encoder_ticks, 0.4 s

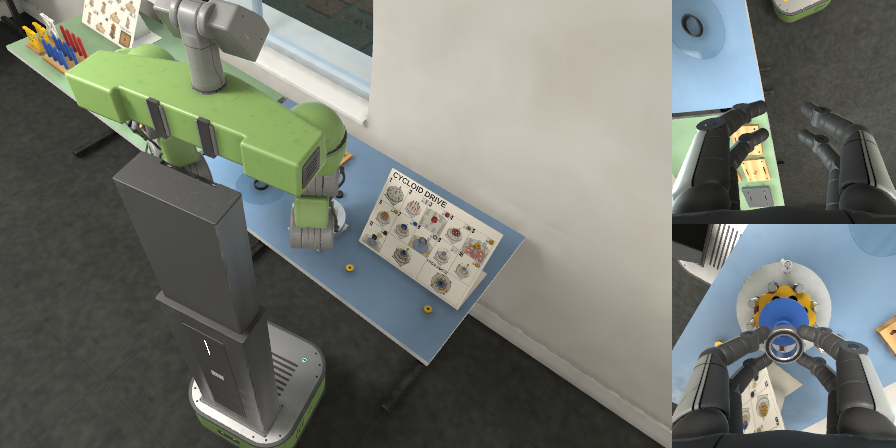R joints -26 -10 40 74 132 131 126, 436 -29 190, 0 -1 -100, 85 53 0, 29, tips 18 -22 146, 18 23 146, -18 22 146, -18 -22 146. L joints 58 -27 88 56 112 158 33, 286 517 347, 0 0 -100, -94 35 0, 37, tips 18 26 147, 18 -26 147, -18 -26 146, -18 26 146. Torso joints 840. Base. Camera -586 -561 1462, 57 26 -78, 45 -89 4
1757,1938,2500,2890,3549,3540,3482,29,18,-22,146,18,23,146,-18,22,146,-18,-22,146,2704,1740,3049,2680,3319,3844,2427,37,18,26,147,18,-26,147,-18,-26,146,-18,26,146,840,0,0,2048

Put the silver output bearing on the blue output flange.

1756,1962,2451,2877,3589,3479,3522,14,18,-16,144,19,12,143,-17,12,143,-17,-13,143,2704,1740,3048,2680,3319,3844,2428,37,19,26,147,18,-26,147,-18,-26,146,-18,26,146,840,0,0,2048
